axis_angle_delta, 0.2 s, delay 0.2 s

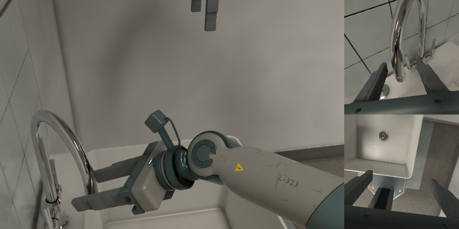R 505 -136 1296, 0 0 -100, 0 -100 0, 128. L 788 198 1097, 76 -40 -50, -47 -88 0, 64. Camera 729 707 1577, -15 -83 -54, -98 17 0

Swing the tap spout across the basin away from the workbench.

right position: -0.1 0.0 0.0; rotation: 0.61 -0.79 0.06 0.1
left position: 1.7 -1.0 -1.0; rotation: 0.30 -0.78 0.55 0.3
